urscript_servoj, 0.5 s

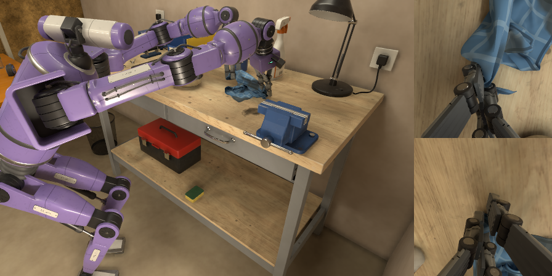R joints 141 20 -75 25 -86 85 107, 820 123 945, 22 18 -96, -91 -31 -27, 0. L joints 120 80 -60 79 105 -95 7, 703 274 945, 9 -24 -97, -39 -90 19, 0. Torso joints 234. Camera 517 -917 1397, 5 83 -55, 100 -6 0
servoj([2.4623, 0.3483, -1.3152, 0.4341, -1.4930, 1.4840, 1.8588]) # right
rq_move(255) # right
servoj([2.0925, 1.4028, -1.0502, 1.3734, 1.8258, -1.6558, 0.1228]) # left
rq_move(255) # left
set_torso([0.234])

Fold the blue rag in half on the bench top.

servoj([2.4591, 0.3421, -1.3193, 0.4311, -1.4990, 1.4727, 1.8591]) # right
rq_move(245) # right
servoj([2.0874, 1.4018, -1.0499, 1.3650, 1.8241, -1.6534, 0.1138]) # left
